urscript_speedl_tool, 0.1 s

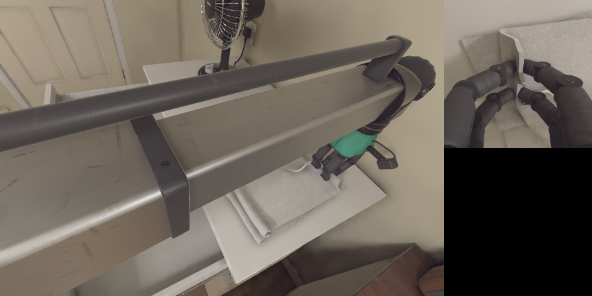R 310 381 289, 0 100 -1, -92 0 -40, 0, tips 19 -7 148, 18 9 149, -18 6 147, -18 -11 148. Camera 602, 9 75 66, 99 -12 0

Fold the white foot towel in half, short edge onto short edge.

speedl(in_tool([0.000, 0.000, 0.104, 0.00, 0.00, 0.00]), a=5)
rq_move(255)
set_thumb([0.000, 0.000, 0.000])
set_index([0.000, 0.000, 0.000])
set_middle([0.000, 0.000, 0.000])
set_ring([0.000, 0.000, 0.000])
